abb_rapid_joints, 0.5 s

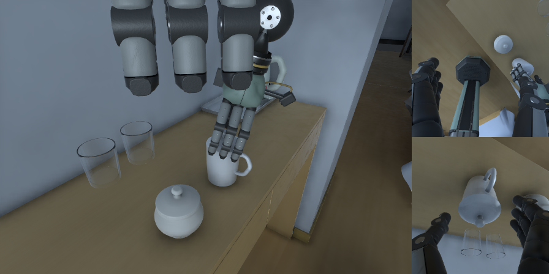R joints -42 133 29 131 -54 -5 88, 464 -309 920, 24 -8 -97, 31 95 0, 103, tips 0 -60 145, 23 60 147, 0 60 147, -23 60 147. L joints 138 -15 -131 65 -59 64 -100, 562 -78 1141, 0 0 -100, 0 -100 0, 126, tips 0 76 145, 23 -74 147, 0 -74 147, -23 -74 147. Torso joints 698. Camera 571 106 1162, -12 -86 -50, -99 15 -1
T_ROB_R: MoveAbsJ [-42.0,133.4,28.9,130.6,-53.6,-4.6,87.9], vmax, fine, tool0;
T_ROB_R: g_MoveTo 102.8;
T_ROB_R: Set_thumb [0.0,-60.4,145.3];
T_ROB_R: Set_index [23.0,60.0,146.6];
T_ROB_R: Set_middle [0.0,60.0,147.2];
T_ROB_R: Set_ring [-23.0,60.1,146.7];
T_ROB_L: MoveAbsJ [138.1,-14.8,-131.4,65.0,-59.0,64.0,-99.9], vmax, fine, tool0;
T_ROB_L: g_MoveTo 126.1;
T_ROB_L: Set_thumb [0.0,75.8,144.9];
T_ROB_L: Set_index [23.0,-74.1,146.5];
T_ROB_L: Set_middle [0.0,-74.1,146.5];
T_ROB_L: Set_ring [-23.0,-74.1,146.5];
Set_torso [698.5];

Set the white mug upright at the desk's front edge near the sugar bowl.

T_ROB_R: MoveAbsJ [-27.6,132.5,33.0,132.5,-62.4,10.0,89.1], vmax, fine, tool0;
T_ROB_R: g_MoveTo 111.7;
T_ROB_R: Set_thumb [0.0,-65.3,145.2];
T_ROB_R: Set_index [23.0,63.5,146.6];
T_ROB_R: Set_middle [0.0,64.2,147.1];
T_ROB_R: Set_ring [-23.0,63.5,146.6];
T_ROB_L: MoveAbsJ [138.0,-14.9,-131.6,64.8,-58.9,64.1,-99.9], vmax, fine, tool0;
